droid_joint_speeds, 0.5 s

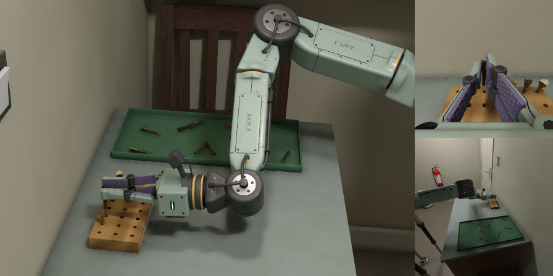R joints 17 105 -119 111 11 -89 -58, 856 225 84, 99 -4 -10, -4 -100 0, 6. Torso joints 601. Base. Camera 635 1270 790, 4 -87 -49, -100 -7 4

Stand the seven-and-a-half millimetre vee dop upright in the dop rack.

[-0.02, -0.05, -0.05, -0.03, -0.07, -0.03, 0.03, 1.00, 0.000, 0.000, 0.000, 0.000]
